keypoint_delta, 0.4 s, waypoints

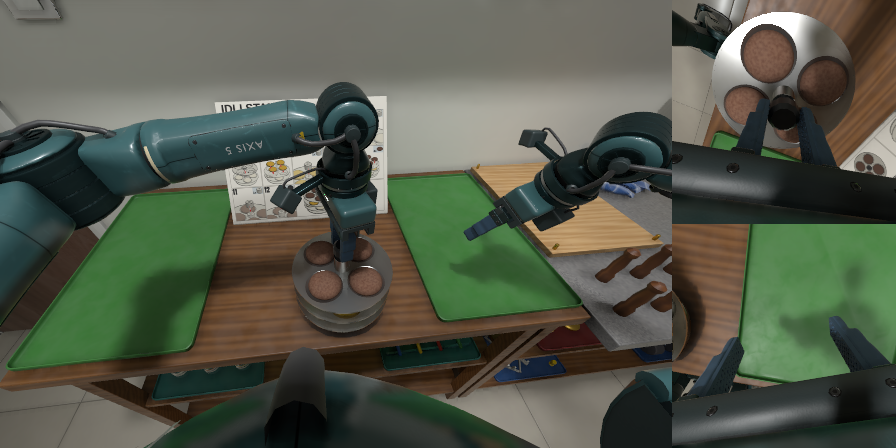R 286 327 342, -18 91 37, 90 0 44, 90. L 10 320 285, 0 100 0, -35 0 94, 31. Base. Camera 480, 0 69 72, 100 0 0

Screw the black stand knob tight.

R500500500 L500501502495500514505500486 B500500500
